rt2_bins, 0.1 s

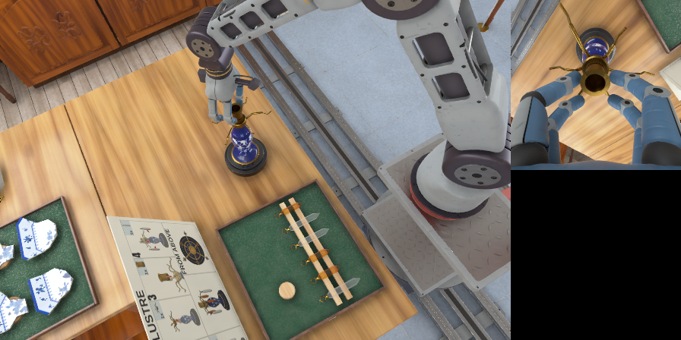R 597 -422 251, 0 0 -100, 70 71 0, 34, tips 18 -25 147, 18 25 147, -18 24 147, -18 -24 147. Base. Camera 755 135 1037, -15 -42 -89, -87 48 -8

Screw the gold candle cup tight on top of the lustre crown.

0 128 128 128 128 128 128 188 128 128 128 128 128 128 128 128 128 128 128 128 128 128 128
